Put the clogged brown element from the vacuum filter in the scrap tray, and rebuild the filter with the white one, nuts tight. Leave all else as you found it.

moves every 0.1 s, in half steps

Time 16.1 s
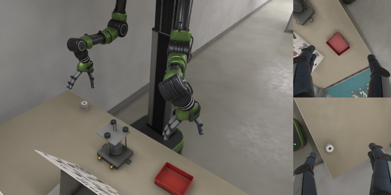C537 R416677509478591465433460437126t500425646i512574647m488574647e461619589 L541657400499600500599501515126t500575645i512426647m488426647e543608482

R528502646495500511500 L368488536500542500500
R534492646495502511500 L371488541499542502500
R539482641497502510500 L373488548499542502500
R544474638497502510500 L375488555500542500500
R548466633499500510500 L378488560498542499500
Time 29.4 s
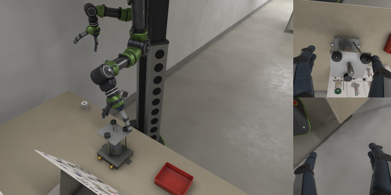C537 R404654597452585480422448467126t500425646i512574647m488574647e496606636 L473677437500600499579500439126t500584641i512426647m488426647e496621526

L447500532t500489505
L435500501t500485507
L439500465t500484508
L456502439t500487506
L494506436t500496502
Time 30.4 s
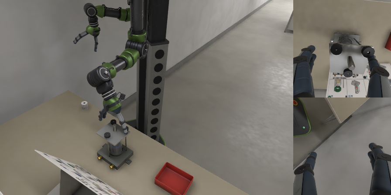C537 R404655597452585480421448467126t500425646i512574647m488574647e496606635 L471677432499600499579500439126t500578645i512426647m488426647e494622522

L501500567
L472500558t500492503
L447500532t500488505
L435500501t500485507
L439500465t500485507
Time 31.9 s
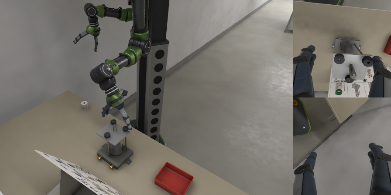C537 R404654597451585480422448467126t500425646i512574647m488574647e496606636 L472677439500600499580499440126t500586640i512426647m488426647e497621527

L435500501t500484508
L441500466t500483507
L455502441t500487505
L479506450t500498501
Lt500504498
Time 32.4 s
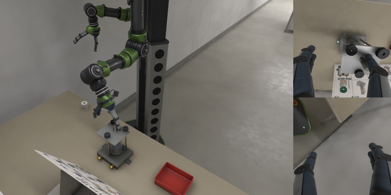C537 R403655597452585480421448467126t500425646i512574647m488574647e496606636 L463678436501600500581499441126t500569648i512426647m488426647e494622520

Lt500506498
Lt500504498
hold
hold
hold
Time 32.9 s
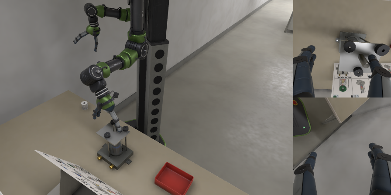C537 R404655597452585480421448467126t500425646i512574647m488574647e496606636 L462678434500600500580500440126t500577645i512426647m488426647e493622519

Lt500499501
L499500504
Lt500498501
hold
Lt500497501
Lt500496502
hold
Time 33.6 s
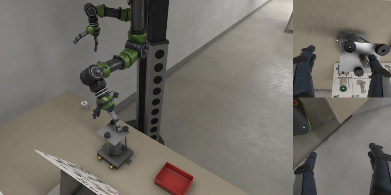C537 R404655597452585480421448467126t500425646i512574647m488574647e496606636 L462678434500600500580500440126t500577645i512426647m488426647e493622519

Lt500496502
L508500494
L525500480t500495502
L544500480
L556500494t500499500
L553500520t500502499
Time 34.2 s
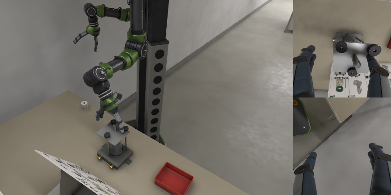C537 R404655597452585480421448467126t500425646i512574647m488574647e496606636 L468678431500600500580500439126t500572647i512426647m488426647e493622519

L541500546
L520500565t500503499
L492498571t500496502
L460500551t500491505
L438500519t500487506
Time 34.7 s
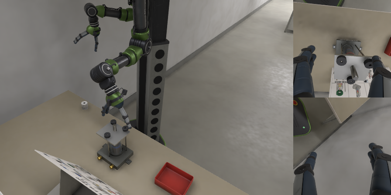C537 R404654597451585480422447467126t500425646i512574647m488574647e496606635 L471677441500600499580499440126t500582642i512426647m488426647e498621527

L437502481t500488505
L452502450t500492503
L486502442t500499500
L518500445t500503499
L542496463t500505498
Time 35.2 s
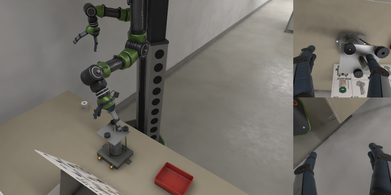C537 R403655597452585480421448467126t500425646i512574647m488574647e496606636 L464678433500600500580500440126t500572646i512426647m488426647e493622519

L555498489
L553498520
L539500545
L515502563t500498501
L483500564t500493503
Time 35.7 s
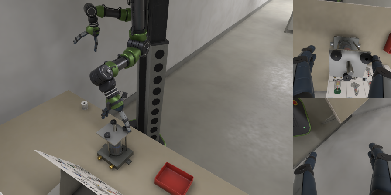C537 R404654597452585480421448467126t500425646i512574647m488574647e496606636 L473678436500600500579500439126t500584641i512426647m488426647e496621525

L456500550t500489505
L438500527t500487506
L427500507t500490504
L423502500t500497501
L436500504t500502499
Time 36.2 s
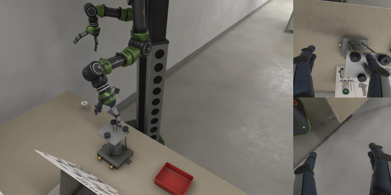C537 R404655597452585480421448467126t500425646i512574647m488574647e496606636 L461678442500600499580499440126t500571647i512426647m488426647e497622523

L466500515t500504499
L493498531t500504499
L508498550
L501498561
L480500561t500495502
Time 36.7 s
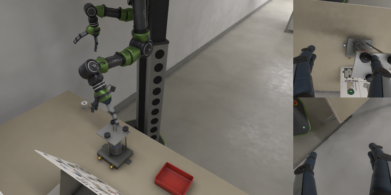C537 R404654597452585480422448467126t500425646i512574647m488574647e496606636 L458678447500600499579499439126t500583642i512426647m488426647e500621524

L456500543t500491504
L437500515t500487506
L439502482t500485506
L450502452t500486506
L474504434t500489504
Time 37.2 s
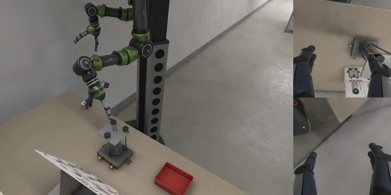C537 R404655598452585480422447467126t500425646i512574647m488574647e496606636 L449677451501600499581498441126t500572646i512426647m488426647e497622520

L514504439t500501500
L542500463t500505498
L561496491t500506498
L558496523t500505498
L540498547
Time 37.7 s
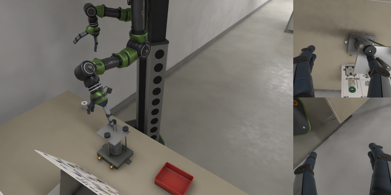C537 R404655597452585480421448467126t500425646i512574647m488574647e496606636 L455677443499600499579500439126t500576645i512426647m488426647e496622521

L517500563
L486502562t500494503
L458500544t500490505
L437500517t500487506
L436500483t500485507
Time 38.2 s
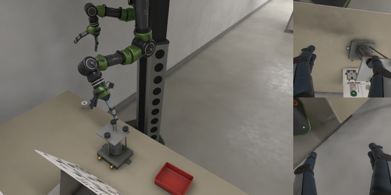C537 R404654597451585480422447467126t500425646i512574647m488574647e496606636 L454677453501600499581499441126t500581643i512426647m488426647e501621524

L448502451t500487505
L478504435t500492503
L515502442t500502499
L542500464t500505498
L559496492t500506498
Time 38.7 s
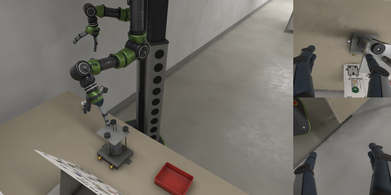C537 R403655596452585480421448467126t500425646i512574647m488574647e496606635 L450678443500600500580500440126t500572647i512426647m488426647e494622518

L556496523
L541498546
L517502563
L485502564
L457500546t500490505
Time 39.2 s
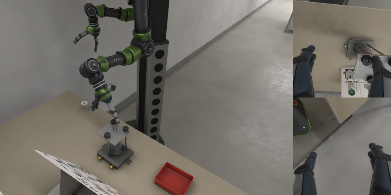C537 R404654597452585480422448467126t500425646i512574647m488574647e496606636 L457678450500600499579499439126t500585641i512426647m488426647e501621525

L437500517t500487506
L434500483t500485507
L448500451t500488505
L479504437t500494502
L515502442t500502499
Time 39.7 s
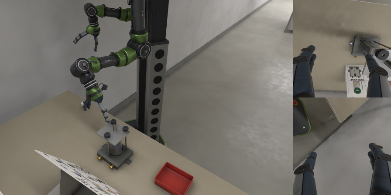C537 R403655597452585480421448467126t500425646i512574647m488574647e496606636 L447678447501600500580499440126t500569648i512426647m488426647e495622518

L544500465t500506498
L559496492t500506498
L556496523t500504498
L540498547
L517502563
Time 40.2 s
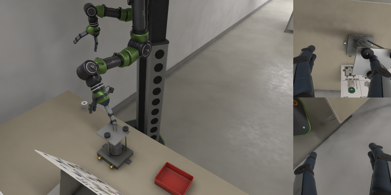C537 R404655597452585480421448467126t500425646i512574647m488574647e496606636 L456677444500600500579500439126t500581643i512426647m488426647e498622523

L485500564t500494503
L457500546t500489505
L439500517t500486507
L436500483t500484507
L448500451t500488505
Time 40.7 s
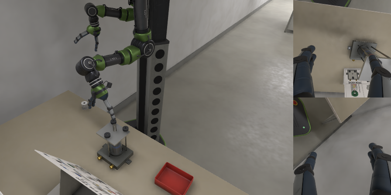C537 R404654598451585480422447467126t500425646i512574647m488574647e496606636 L451677453501600499581499441126t500575646i512426647m488426647e499622522

L468504445t500494502
Lt500503499
Lt500506498
hold
L503496503
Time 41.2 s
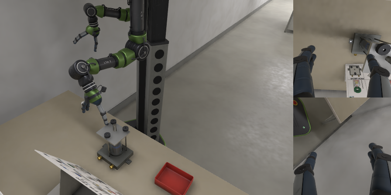C537 R404655597452585480421448467126t500425646i512574647m488574647e496606636 L447678445500600500580500440126t500574646i512426647m488426647e494622517

hold
L502500499
L517500486
L534500477
L553498484
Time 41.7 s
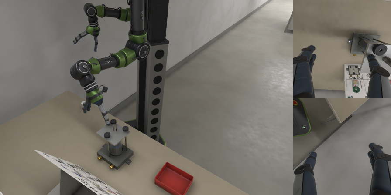C537 R404655597452585480421448467126t500425646i512574647m488574647e496606636 L449678444500600500580500440126t500575646i512426647m488426647e494622518

L559498505
L549498533
L532502555
L501502565
L470500560t500491504
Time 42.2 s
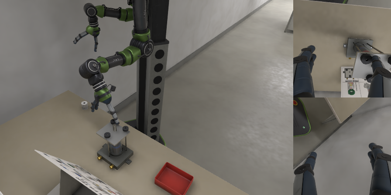C537 R404654597452585480422448467126t500425646i512574647m488574647e496606636 L458678448500600499579499439126t500585641i512426647m488426647e500621525

L446500534t500487506
L433500501t500485507
L441502466t500487506
L461502441t500491504
L501504442t500501500
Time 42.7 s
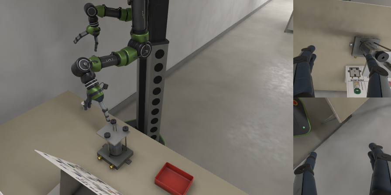C537 R404655597452585480421448467126t500425646i512574647m488574647e496606636 L448678449501600499580499440126t500570648i512426647m488426647e496622519

L531500451t500505498
L552498478
L558496507t500504498
L548496535
L531500557
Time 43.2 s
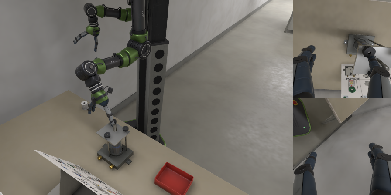C537 R404655597452585480421448467126t500425646i512574647m488574647e496606636 L456677443499600499579500438126t500579644i512426647m488426647e497622522

L501502565
L470500558t500491504
L446500534t500487506
L432500503t500484507
L441500466t500485506
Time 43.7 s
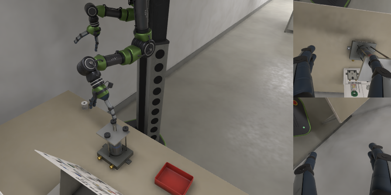C537 R405654598451585480422447467126t500425646i512574647m488574647e496606636 L453677453501600499581499441126t500578644i512426647m488426647e500621523

L459502440t500489504
L499504439t500500501
L531500451t500505499
L554498481t500506498
L560496508t500505498
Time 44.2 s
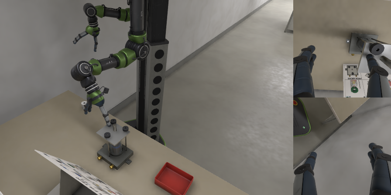C537 R403655597452585480421448467126t500425646i512574647m488574647e496606636 L451678442500600500580500440126t500573647i512426647m488426647e494622519

L548498535t500502499
L531500557t500503499
L501500567t500497501
L470500558t500492504
L447500532t500488506
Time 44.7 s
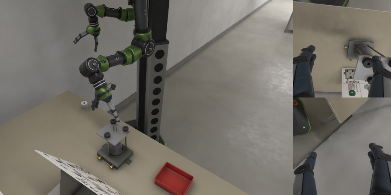C537 R404654597451585480422447467126t500425646i512574647m488574647e496606636 L457677451500600499580499440126t500583641i512426647m488426647e501621525

L435502500t500487506
L444502464t500491503
L467502444t500496501
L503500442t500502499
L533498453t500504498
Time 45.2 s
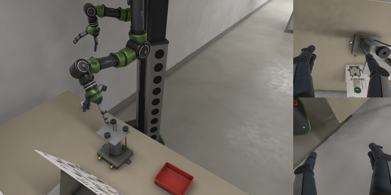C537 R403655597452585480421448467126t500425646i512574647m488574647e496606636 L448678446500600500580500440126t500571647i512426647m488426647e495622518

L552498480t500504499
L558498507
L546498535
L530500555
L498502562
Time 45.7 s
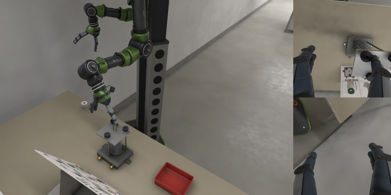C537 R404655597452585480421448467126t500425646i512574647m488574647e496606636 L457678446500600500579500439126t500583642i512426647m488426647e499621524

L468500557t500490504
L445500538t500489505
L434500512t500487505
L445502475t500493503
L462502445t500499500
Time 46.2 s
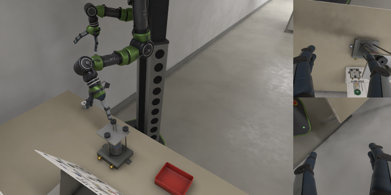C537 R404655597452585480421448467126t500425646i512574647m488574647e496606636 L449678452500600499580499440126t500571647i512426647m488426647e498622521

L477500424t500504499
L481498417
L483498418
L483498418
L484498414
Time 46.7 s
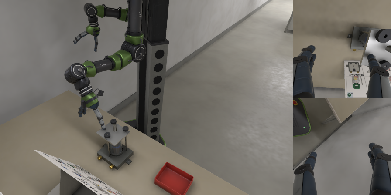C537 R404655597452585480421448467126t500425646i512574647m488574647e496606636 L444678436500600500580500440126t500575646i512426647m488426647e488622511

L490498414
L510498426
L533498445
L551498476
L559498505
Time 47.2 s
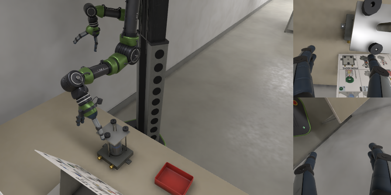C537 R404655597452585480421448467126t500425646i512574647m488574647e496606636 L447678421500600500580500440126t500575646i512426647m488426647e483622503

L548498535
L531500557
L501500567
L472500560t500492503
L446500534t500488505
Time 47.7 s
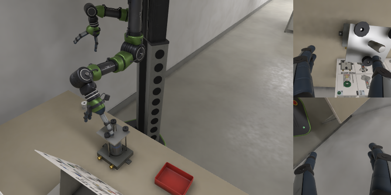C537 R404654597451585480422448467126t500425646i512574647m488574647e496606636 L453677430501600499580499440126t500585641i512426647m488426647e488622511

L433500501t500485507
L441502466t500485506
L458502439t500486505
L497504439t500498501
L529500450t500504499
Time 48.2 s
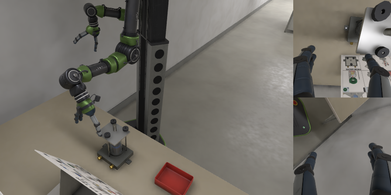C537 R403655597452585480421448467126t500425646i512574647m488574647e496606636 L443678425501600500580499440125t500568647i512426647m488426647e482622504

L552498478t500506498
L562496508t500504498
L549496538
L529498557t500502499
L499500566
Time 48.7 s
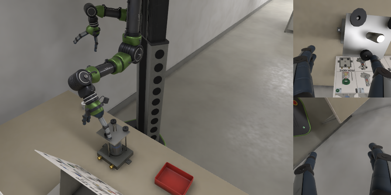C537 R404654597452585480421448467126t500425646i512574647m488574647e496606636 L453677424500600500579500439126t500582642i512426647m488426647e487622508

L470500560t500492504
L446500534t500488506
L433500501t500485508
L441500466t500485507
L454502443t500488505
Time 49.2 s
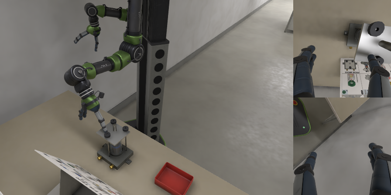C537 R404655598451585480422447467126t500425646i512574647m488574647e496606636 L445677430501600499581499441126t500573647i512426647m488426647e485622508

L481504453t500499500
Lt500504498
Lt500506498
Lt500504498
hold
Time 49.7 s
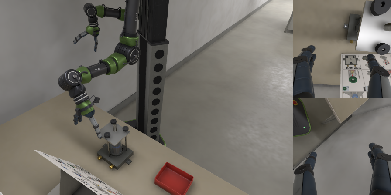C537 R404655597452585480421448467126t500425646i512574647m488574647e496606636 L443678424500600500580500440126t500574646i512426647m488426647e482621503

hold
hold
hold
L501500498
hold
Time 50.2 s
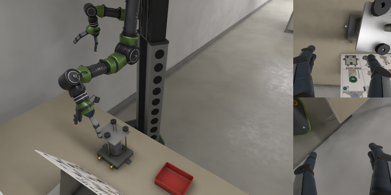C537 R404655597452585480421448467126t500425646i512574647m488574647e496606636 L443678424500600500580500440126t500575645i512426647m488426647e482621503

hold
hold
hold
hold
L519500487
